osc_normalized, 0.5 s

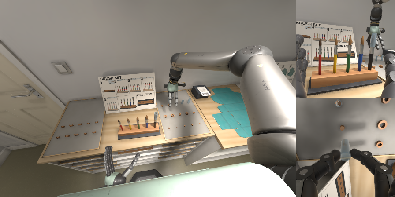R 630 -253 131, 1 1 -100, -100 -1 -1, 14, tips 0 -17 145, 23 90 139, 0 15 147, -23 90 138. L 269 93 164, 90 -32 31, -33 -94 0, 126, tips 0 76 145, 23 -74 147, 0 -74 147, -23 -74 147. Base. Head -8 48. Camera 131 -12 698, 66 -9 -75, -14 -99 0

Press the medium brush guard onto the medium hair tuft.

[-0.226, 0.280, 0.585, 0.000, 0.000, 0.000, 0.99, 0.000, 0.023, -0.008, 0.000, -0.039, 0.022, 0.000, -0.029, -0.015, 0.000, -0.044, 0.026, 0.000, 0.000, 0.000, 0.000, 0.000, 0.000, -1.00, 0.000, 0.000, 0.000, 0.000, 0.000, 0.000, 0.000, 0.000, 0.000, 0.000, 0.000, 0.000, 0.000, 0.000, 0.000, 0.000, 0.000]
